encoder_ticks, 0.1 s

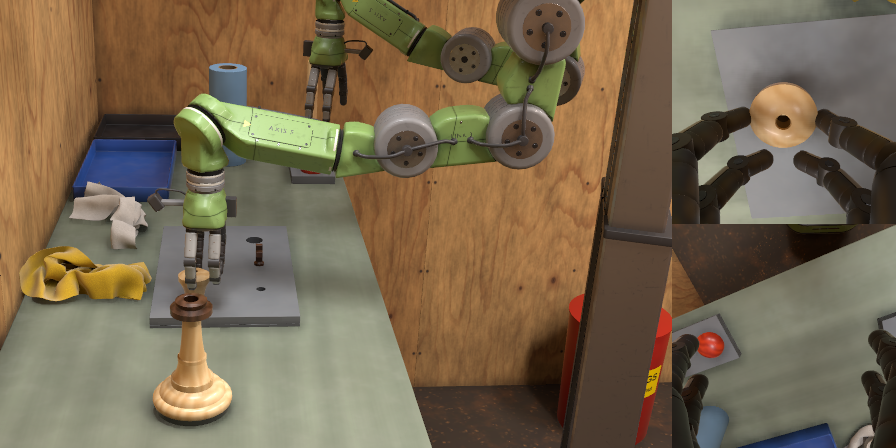R joints 4 -12 97 33 106 163 12, 504 -226 217, 0 0 -100, 0 100 0, 126, tips 18 -74 147, 18 74 147, -18 74 147, -18 -74 147. L joints 14 5 65 29 42 -122 132, 560 320 69, 0 0 -100, 24 -97 0, 46, tips 18 30 147, 18 -32 147, -18 -16 144, -18 16 143. Torso joints 756. Base. Camera 47 1624 735, 21 -90 -38, -97 -24 4
2093,1913,3149,2425,3258,3906,2189,126,18,-74,147,18,74,147,-18,74,147,-18,-74,147,2211,2106,2784,2380,2529,656,3551,46,18,30,147,18,-32,147,-18,-16,144,-18,16,143,756,0,0,2048

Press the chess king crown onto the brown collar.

2093,1912,3149,2425,3258,3906,2189,126,18,-74,147,18,74,147,-18,74,147,-18,-74,147,2210,2106,2785,2380,2529,656,3552,32,18,19,144,18,-16,143,-18,-16,144,-18,16,143,756,0,0,2048
